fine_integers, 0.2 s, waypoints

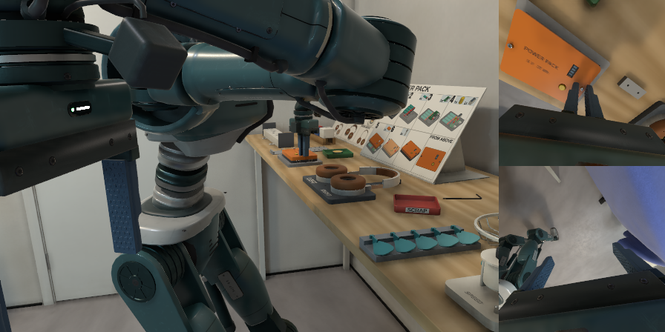R 164 -571 1075, 0 0 -100, 0 -100 0, 110. L 135 614 895, -1 0 -100, 73 -68 0, 13. Base. Camera 340 -756 1200, -28 93 -24, 96 28 -4
16371,-57111,107492,31415,-1,-2,11000,13487,61357,89507,-28804,-12513,78,1276,0,0,0

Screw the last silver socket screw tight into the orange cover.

16365,-57106,107519,31416,0,0,11000,13463,61349,89512,-28783,-12561,65,1276,-1,0,0
